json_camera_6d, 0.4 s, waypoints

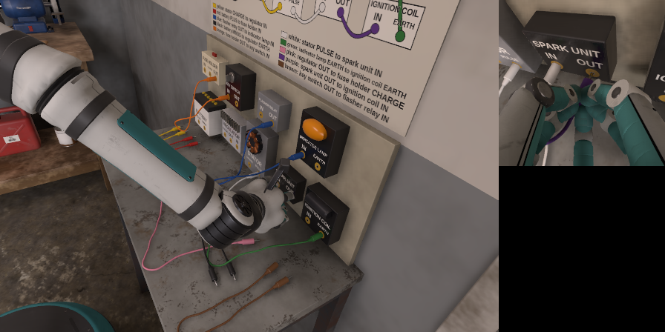R 61 77 707, 39 -2 92, 4 100 0, 6, tips 0 -12 145, 9 -4 144, 7 8 146, -5 10 145, -10 -5 145. Base. Camera 553, 5 -80 -59
{"arm": {"position": [0.061, 0.077, 0.707], "rotation": [0.920, -0.033, -0.391, 0.037, 0.999, 0.002], "gripper": 0.006, "thumb": [0.000, -0.012, 0.145], "index": [0.009, -0.004, 0.144], "middle": [0.007, 0.008, 0.146], "ring": [-0.005, 0.010, 0.145], "little": [-0.010, -0.005, 0.145]}, "base": [0.000, 0.000, 0.000]}

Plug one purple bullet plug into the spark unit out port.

{"arm": {"position": [0.064, 0.076, 0.708], "rotation": [0.919, -0.033, -0.392, 0.037, 0.999, 0.003], "gripper": 0.000, "thumb": [0.000, -0.006, 0.143], "index": [0.001, -0.001, 0.139], "middle": [0.000, 0.000, 0.140], "ring": [-0.001, 0.001, 0.140], "little": [-0.001, 0.000, 0.140]}, "base": [0.000, 0.000, 0.000]}
